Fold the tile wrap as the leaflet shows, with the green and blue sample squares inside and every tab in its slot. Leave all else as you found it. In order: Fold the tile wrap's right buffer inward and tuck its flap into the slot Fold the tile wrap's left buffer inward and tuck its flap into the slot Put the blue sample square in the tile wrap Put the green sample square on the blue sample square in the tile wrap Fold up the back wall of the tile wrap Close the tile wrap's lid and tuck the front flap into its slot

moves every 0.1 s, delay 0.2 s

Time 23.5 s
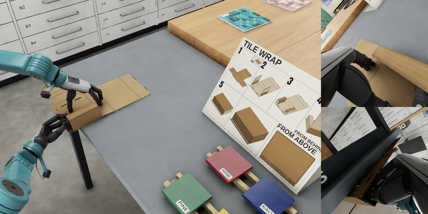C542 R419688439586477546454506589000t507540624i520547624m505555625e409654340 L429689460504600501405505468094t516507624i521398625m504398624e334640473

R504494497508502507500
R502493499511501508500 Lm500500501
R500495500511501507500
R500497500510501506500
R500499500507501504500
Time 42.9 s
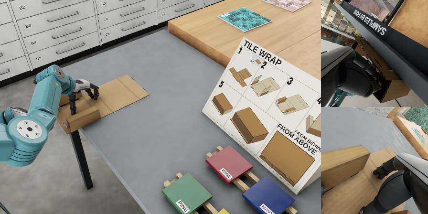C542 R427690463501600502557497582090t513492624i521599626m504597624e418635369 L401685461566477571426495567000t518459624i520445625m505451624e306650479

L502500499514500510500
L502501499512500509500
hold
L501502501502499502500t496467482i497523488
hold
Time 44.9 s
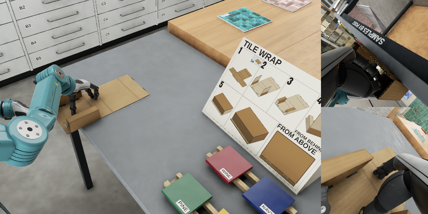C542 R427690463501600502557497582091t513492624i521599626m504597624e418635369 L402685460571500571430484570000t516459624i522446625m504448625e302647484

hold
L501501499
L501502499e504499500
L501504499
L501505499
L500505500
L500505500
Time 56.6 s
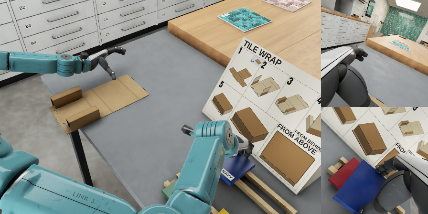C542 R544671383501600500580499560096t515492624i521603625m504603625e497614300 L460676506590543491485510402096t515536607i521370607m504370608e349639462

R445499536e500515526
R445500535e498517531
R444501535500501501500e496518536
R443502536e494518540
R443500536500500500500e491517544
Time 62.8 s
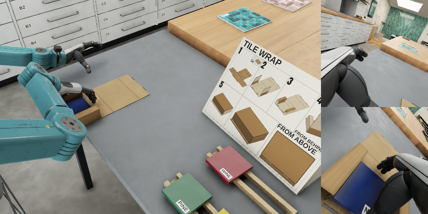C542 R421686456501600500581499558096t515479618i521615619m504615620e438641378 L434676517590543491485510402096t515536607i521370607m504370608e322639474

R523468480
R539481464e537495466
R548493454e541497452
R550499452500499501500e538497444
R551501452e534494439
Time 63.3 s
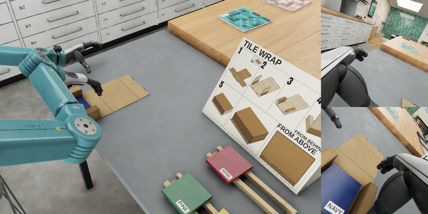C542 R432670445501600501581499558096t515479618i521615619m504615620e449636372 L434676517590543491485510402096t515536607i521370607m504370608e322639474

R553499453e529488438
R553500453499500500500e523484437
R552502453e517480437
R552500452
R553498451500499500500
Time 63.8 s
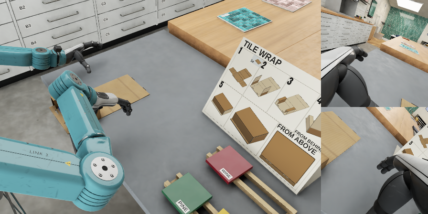C542 R460670419500600500580500559096t515479618i521615619m504615620e466631339 L434676517590543491485510402096t515536607i521370607m504370608e322639474

R554498451
R554499452
R555500452
R555500452
R555500452
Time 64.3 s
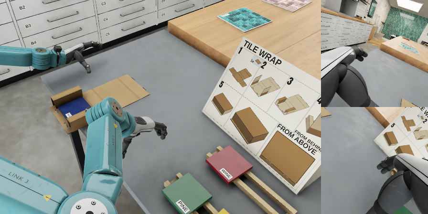C542 R488670393500600500580500560096t515479618i521615619m504615620e468616307 L434676517590543491485510402096t515536607i521370607m504370608e323639474

R554501453
R546505460500499500500
R535509468
R520507481500500499500
hold
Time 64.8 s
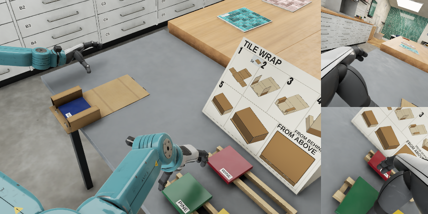C542 R515671369499600500579500561096t515479618i521615619m504615620e464603292 L434676517590543491485510402096t515536607i521370607m504370608e323639474

hold
hold
hold
R500513500
R499524499
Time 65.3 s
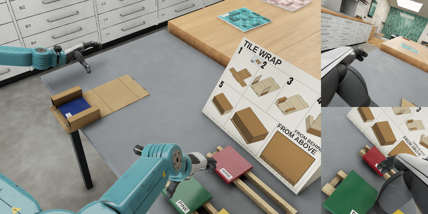C542 R518673366500600500579499561096t515479618i521615619m504615620e463602291 L434676517590543491485510402096t515536607i521370607m504370608e323639474

R499527499
R500523499
R500519500
R500514500
R500508500
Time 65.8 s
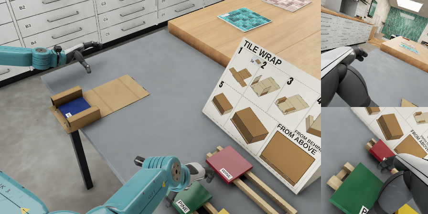C542 R518684366500600500579500561096t515479618i521615619m504615620e464607293 L434676517590543491485510402096t515536607i521370607m504370608e323639474

hold
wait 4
R501499500
hold
R501499500
hold
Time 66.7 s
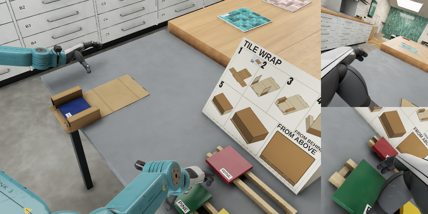C542 R518686366500600500579499561096t515479618i521615619m504615620e464609294 L434676517590543491485510402096t515536607i521370607m504370608e323639474

hold
Rt500502501i500498502m500497502
Rt500508505i500492505m500491505
Rt500511505i500488506m500487504
Rt500511505i500486505m500487503
Rt500502501i500499501m500501500
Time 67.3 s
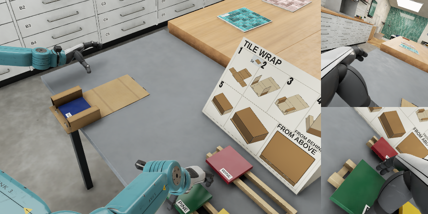C542 R518686366500600500579499561096t515483621i521611622m504609624e464609294 L434676517590543491485510402096t515536607i521370607m504370608e323639474

Rt500509502i500498501m500502500
Rt500524504i499489503m500497501
Rt501538503i499477504m500489501
R500499501t501537502i499475504m500489501
R500491501t501542502i499469504m500483500
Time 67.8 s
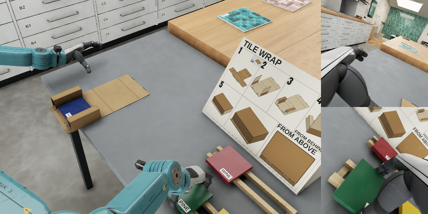C542 R518686366500600500579499561096t515492624i521604625m504604625e464609294 L434676517590543491485510402096t515536607i521370607m504370608e323639474

R499480501
R497467503
R491461509i499471503m500485500
R475470523
R458486537e505505510
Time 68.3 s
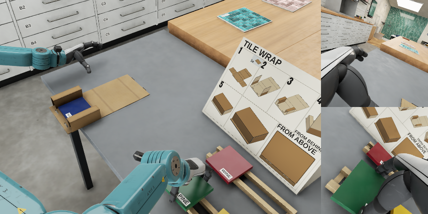C542 R517676367501600500579499561095t514491624i521602625m504602625e464605292 L434676517590543491485510402096t515536607i521370607m504370608e323639474

R449495546e509515520
R448497548
R448499549t503544502i499473503
R449499550
R448499550500500501500
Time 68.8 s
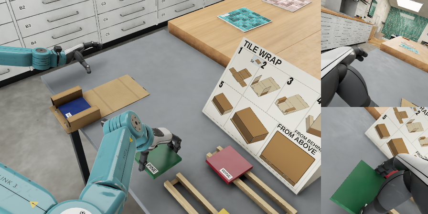C542 R494670388501600500579499561095t514491624i521601626m504601625e467609299 L434676517590543491485510402096t515536607i521370607m504370608e322639474

R447500549
R447500548e497527560
R449500548500501500500e492523562
R450501546e487521562
R450502545e482518561
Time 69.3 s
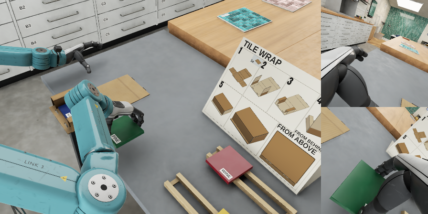C542 R467670414500600500580500560095t515491624i521601626m504601625e469626325 L434676517590543491485510402096t515536607i521370607m504370608e322639474

R450501545e477514561
R448500546e471511560
R447500546e466507558
R448501544e463503554
R455506539e464501544
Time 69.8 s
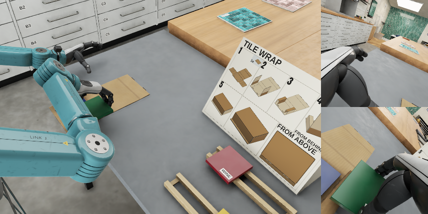C542 R440671439500600500580500560095t515491624i521601626m504601625e458635358 L434676517590543491485510402096t515536607i521370607m504370608e322639474

R465510531e469501532
R480507518501500500500
hold
hold
hold
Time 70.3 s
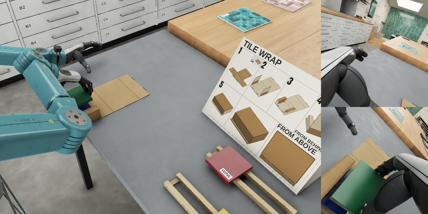C542 R422674455501600500580500559095t515491624i521601626m504601625e442636379 L434676517590543491485510402096t515536607i521370607m504370608e323639474

R500509501
R500518501
R500521501
R500518501500501500500
R500515500t501544502i499474503
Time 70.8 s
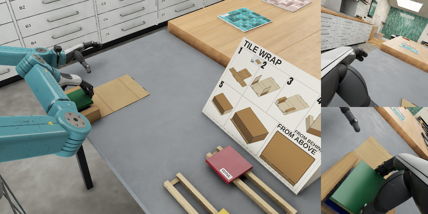C542 R422679456500600500580500559095t515491624i521601626m504601625e441638378 L434676517590543491485510402096t515536607i521370607m504370608e323639474

R500511500
R501506500
R500502500
hold
hold
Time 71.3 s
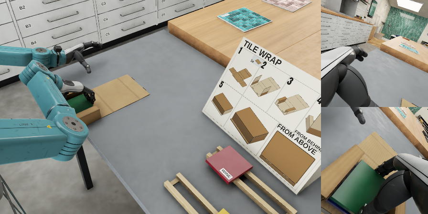C542 R422685456500600500581500559095t515491624i521601626m504601625e439640377 L434676517590543491485510402096t515536607i521370607m504370608e323639474

Rt500533503i500480503m500489501 L501509499
R499499499501500498500t500511502i500493501m500496500 L502518498
R495493498507500491500t500499500i500501500m500501500 L502521498
R490487498513500482500t500499500m500501500e497501502 L501521498
R483487501516500479500t500499500i500501500m500502500e490501507 L501521497
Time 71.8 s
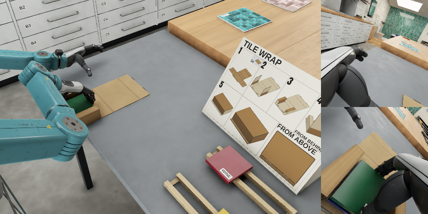C542 R422685455503600502581497559096t515490624i521602625m504602625e439640377 L435681517590543491485510402096t515536607i521370607m504370608e324641471

R481491504515500480500t500498499i500503499m500504500 L502520497
R487496504509500488500t500491496i500508496m500509497 L502513498
Rt500493497i500508496
hold
hold
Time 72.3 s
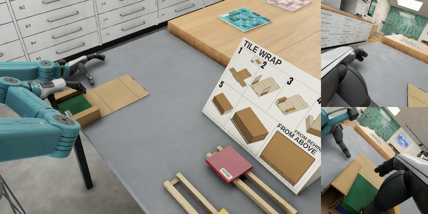C542 R416680457531592523575461554096t515486622i521606624m504607625e434642380 L435690515590543491485510402096t515536607i521370607m504370608e330649462

Rt500499499
hold
L500499501
Rt501500500
hold
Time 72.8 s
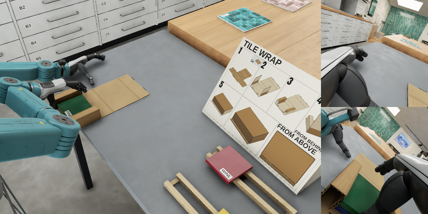C542 R416680457531592523575461554096t515482620i521608623m504612622e434642380 L436690515590543491485510402096t515536607i521370607m504370608e330649462

hold
R494501497502500497500t500506503i500493502m500494503
R489501495504500494500t499511504i500488502m500489503e490508498
R490503495t500513504i500494501m500488502e489511496
R494506497t500511502i501499499m500494500e492509495
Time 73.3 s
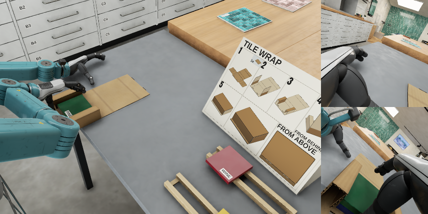C542 R415680457534591525573458553096t515484622i521602625m504608624e433642380 L436689516590543491485510402096t515536607i521370607m504370608e330649462

R499507500i501499499m500495500
R503507503t500501500i501500500m500499500
R504507503t500507501i500495501m500496501 L500500500
R503507502t499500500i500499500m500498500e497506495
R502508500e495508494
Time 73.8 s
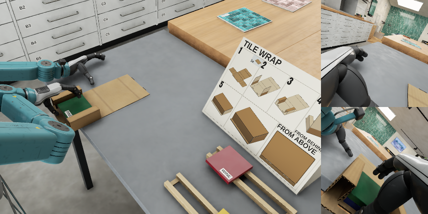C542 R414683456536589526572455553086t516497625i522597625m504598625e430646379 L436689516590543491485510402096t515536607i521370607m504370608e330649462

R502509500e495508494
hold
R501503500
Rt499499499
hold
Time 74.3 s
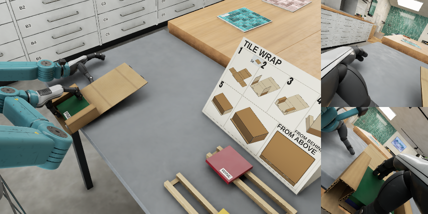C542 R414686457536590526573456553083t515498625i522596625m504596625e428648377 L436689516590543491485510402096t515536607i521370607m504370608e330649462

L501500499
L505501494
Rt499499500 L510502489
L513502484
L514501483
Rm501500501 L513499484
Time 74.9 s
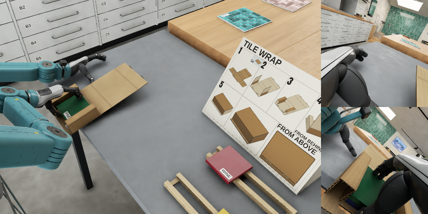C542 R414686457536590526573456553083t515498624i522596625m504596625e428648376 L438689513590543491485510402096t515536607i521370607m504370608e331649462

R501503500499500500500 L511500486
R502504502496500505500 L506500491
R503505504492500510500 L502499495
R504507504491499512500t500498500m500499500e507494504 L499497496
R503509503491499512500e508493504 L496496495t503502498
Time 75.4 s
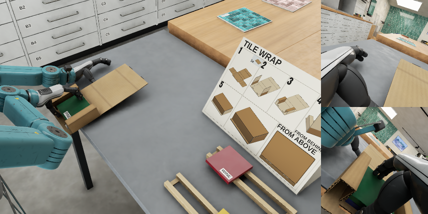C542 R414686457533591524574459553083t515498624i522596625m504597626e428648377 L443690506590543491485510402096t514535607i521370607m504370608e334650460

R503510501493500510500 L494495493t504504497
R502511500494500507500t502499500m501497501 L493494491t505505496
Rt503498500 L493493488
R500511499t503499500i499500500m501497502 L493492487499500500500t505506496
Rm501496502 L492493488t504506496
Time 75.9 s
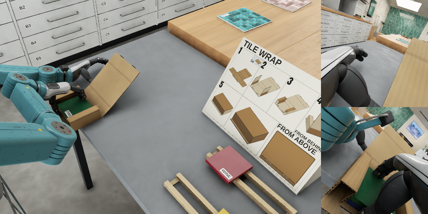C542 R415686458518597514579477557085t513497624i522596625m504598624e431645378 L440687504590543491486511402096t513533608i521370607m504370608e329650462

Rm502496502 L491494488t504506495
Rt503500500m502496503 L491495488t503506495
Rm502495503 L492496489t501506495
L492497491
R500512499497499504500m502495503 L494498492t500506495
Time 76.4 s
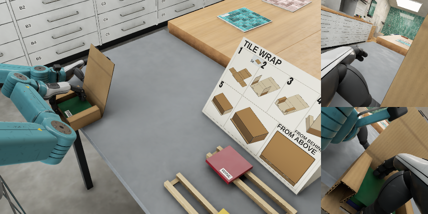C542 R415686458518597514579477557085t514497624i521596625m504598624e430645379 L436684499590543491486510402096t517535607i521370607m504370608e321649465

Rt501500501 L495499493
Rt500501501m502494503 L496500494
Rt499501500 Lt500508494
Lt500509493
Rt498501499 L500501498t499509492
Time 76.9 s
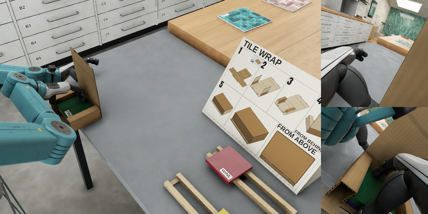C542 R415686458519597514579476557085t517496625i521596625m504597625e430645379 L432682496590543492486510402096t517534608i521370607m504370608e317649465

Rt499500500m502494502 Lt499509492
hold
Lt499509491
Ri501499500m502497501 L500501498t499509491
Rt500505501i500496501m501498501 L503501501t498510491
R500511498497499503500t500510501i500493501m500496501 L507501503t498510491
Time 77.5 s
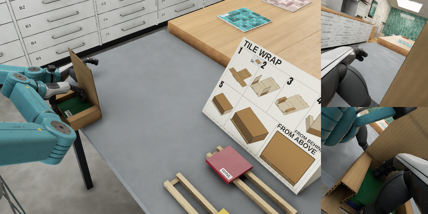C542 R415686459519597514579476557084t515497625i521596625m504597625e430645379 L432682496590543492487510401096t516535607i521370607m504370608e317649465

R498504496500499499500t500515501i500491501m501494501 L510502506
R496496493504500494500t500516501i500490501m501493501 L512502511499500499500t499506495
R494492486507500491500t500514500m500494500 L514503515495500496500t500501500
R491491481508500490500t500489499i500508499m500502500 L516506516490500492500t500500501
R492499480506500492500 L517507518488500490500t500499501
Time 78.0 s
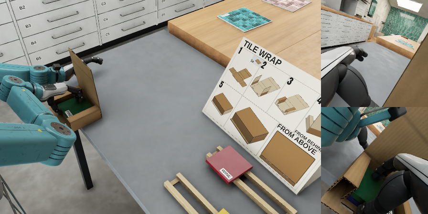C542 R414685457525595518577469556064t515510626i521586627m504592626e430646378 L437683499591541491486509401096t515537605i521370607m504370608e321649465

R495507483504500494500t500487499 L515508516488500491500
R499509490502500496500t500496499 L509507509492500495500t500499500
R503507497
R509504503500500500500e506496500 L500501500499499500500
R514502508
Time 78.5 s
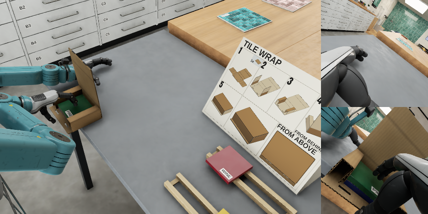C542 R412686449536590526573456553082t515498625i521595625m504595626e430650373 L444686506595527484485493401096t515537606i521370607m504370608e334651458

R516500511
R516500512
R516500512t500503501
R515500511
R510500507t500504501
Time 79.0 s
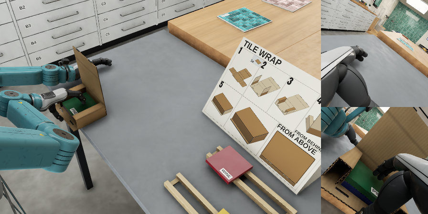C542 R419686453535590526573456553084t515496624i521595625m504595626e433648374 L444686506595527484486492401096t515536606i521370607m504370608e334651458

R504501503t500504500
Rt500504500
Rt500504500
hold
hold
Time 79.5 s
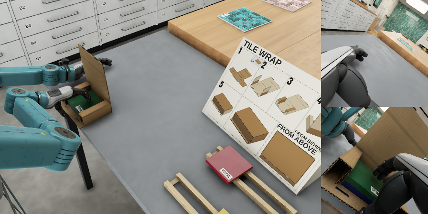C542 R422686456535590526573456553082t515498624i521595625m504595626e434647374 L444686506595527484486492401096t515536606i521370607m504370608e334651458

hold
L500501500
hold
hold
hold
R501486502499496501500 L496500498500499500500
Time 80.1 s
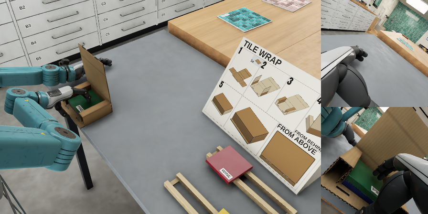C542 R422686456535590526573456553081t515499624i521595625m504595626e434647374 L444686506595527484486492401096t515536606i521370607m504370608e334651457

R501470504498492502500e519486501 L492500495500498500500
R503454505499488502500t500500501e527479501 L491500493500497500500
R505443504500485501500t500498500e531474500 L492500494500497500500
R506436504501484499500e531471499 L495500496
R506435504501485498500e527469500
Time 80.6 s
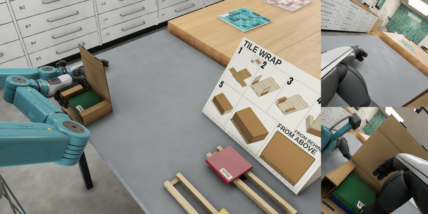C542 R423672458530591529566458563080t515500625i521595625m504595626e441642374 L441686504595527488489492401096t515536606i521370607m504370608e330652458

R507437506502487498500e523470501
R510443509503490498500e519472501
R518461517503493499500e513478501
R525483524e508485500 L500500500
R522508521500499500500
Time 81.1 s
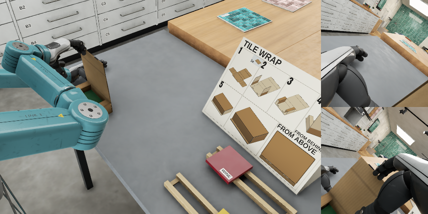C542 R427639461525589539548454575082t515498624i521595625m504595626e455626374 L440686503596527488490493401096t515536606i521370607m504370608e328653458

R513525513499500501500
R500532502497501502500
R487529493496501502500
R477520486496502502500
R472512481496503503500e491508505
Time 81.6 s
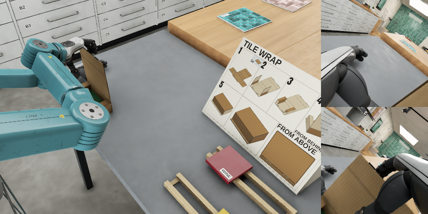C542 R433647468523590537548457577082t515498624i521595625m504595626e456625373 L440686503596527488490492401096t515536606i521370607m504370608e328653458

R471512481493503505500
R471515483489504507500
R473520486487506509500i501499500
R476525489486507510500i501497501
R481531494485509511500
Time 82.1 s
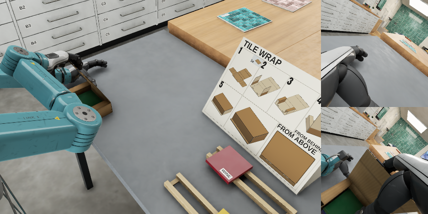C542 R419655458516596524556472578083t515498624i521597625m504595626e450631376 L440686503596527488490493401096t515536606i521370607m504370608e328653458

R486534500486511511500i500497501
R495535507488512510500i500497500e479507510
R503533513492512507500e486499510
R510524516498510502500m500501500e495492510
R513514514503507497500i500502500e501490507
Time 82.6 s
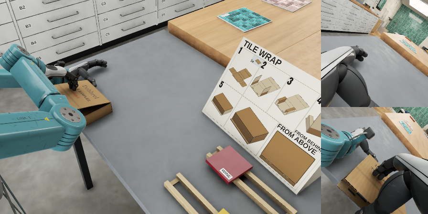C542 R411672457499600499573501569081t515498624i521594626m504595625e438637382 L440686503596527488490493401096t515536606i521370607m504370608e328653458

R507509505508503492500e502498500
R498510495511501487500e500507495
R496511493512500485500m499502500
R498512497512500485500
R501512500512500485500
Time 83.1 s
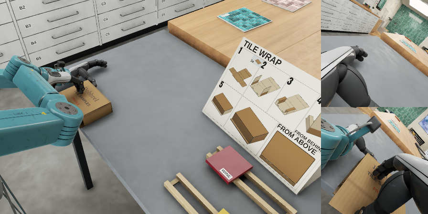C542 R414678461509599508578488562082t515498624i521595626m504596625e436635385 L440686503596527488490492401096t515536606i521370607m504370608e328653458

R502511500511499486500m500499500
R503509501510499488500e491514492
R504507502508500491500e490517490
R506505503505500494500e493513492
R506504504503500496500e496507495
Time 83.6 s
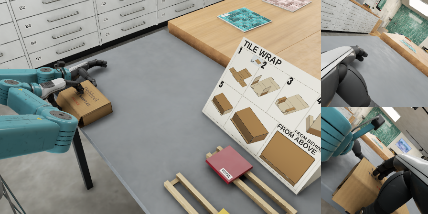C542 R415683462534590528570456556083t515498624i521595626m504596625e433640382 L440686503596527488490493401096t515536606i521370607m504370608e328653458

R505503502e498504497
Rt500502501
Rt500503501m501500500
hold
Rt500504501
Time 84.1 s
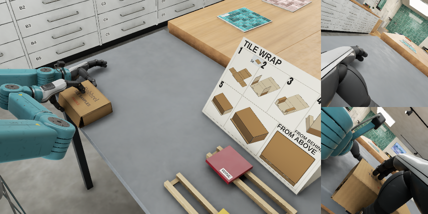C542 R416683463538587531569451554085t515496624i521595626m504596625e430644380 L440686503596527488490492401096t515536606i521370607m504370608e328653458

R503501501i499499500m500499500
R506498503498500501500t500502500i499500500
R509495505496500504500t500501500i500501500m500501500 Lt500501500
R509492505497500504500t500501500i500502500m500502500
R507491504498500503500i500502500 Lt499504497
